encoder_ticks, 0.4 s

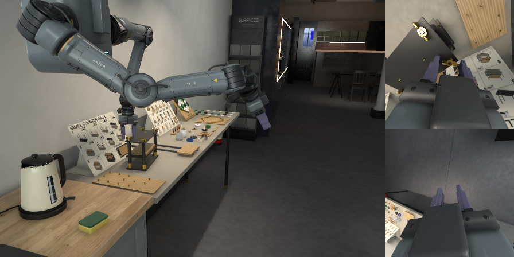R joints 51 -5 -23 54 -49 -57 69, 706 45 415, 45 37 -81, 18 -93 -33, 33. L joints -47 96 -55 118 13 -22 40, 3 472 187, 0 -1 -100, -75 -66 0, 49. Torso joints 785. Base. Camera 631 -1096 690, -16 95 -26, 98 17 2
2628,1992,1784,2667,1492,1400,2838,33,1516,3142,1427,3389,2193,1794,2499,49,785,0,0,2048

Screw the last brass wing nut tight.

2628,1993,1784,2667,1492,1400,2838,33,1521,3139,1433,3396,2180,1783,2501,47,785,0,0,2048
